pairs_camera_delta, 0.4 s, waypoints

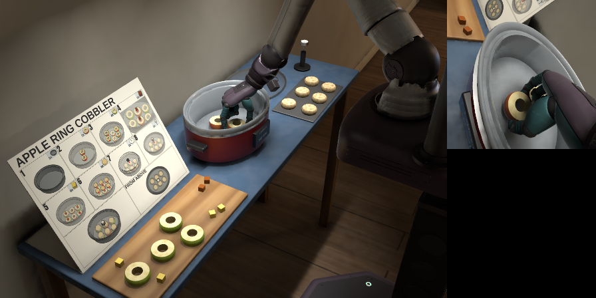R 37 -73 1497, 2 81 59, -98 11 -13, 34, tips 15 12 125, 15 78 125, 6 45 63, -10 43 56, -22 41 51. Base. Camera 890, -2 -81 -59

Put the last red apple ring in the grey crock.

position x=-1 y=+6 z=+5 grip=-15 thumb thumb_x=+0 thumb_y=+13 thumb_z=-1 index index_x=+1 index_y=-12 index_z=-1 middle middle_x=+0 middle_y=+0 middle_z=+0 ring ring_x=+0 ring_y=+0 ring_z=+0 little little_x=+0 little_y=+0 little_z=+0
